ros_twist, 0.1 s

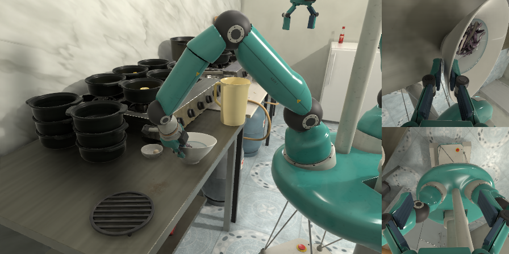R 299 56 463, 0 0 -100, 0 -100 0, 96. L 258 513 82, 39 -39 -83, 59 -59 56, 11. Camera -548 777 566, 85 -32 -42, -35 -94 0

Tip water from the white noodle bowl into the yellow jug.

right_twist: {linear: {x: 0.000, y: 0.000, z: 0.000}, angular: {x: 0.00, y: 0.00, z: 0.00}}
right_gripper: {position: 0.096}
left_twist: {linear: {x: 0.004, y: -0.011, z: 0.035}, angular: {x: -0.08, y: -0.09, z: -0.01}}
left_gripper: {position: 0.000}
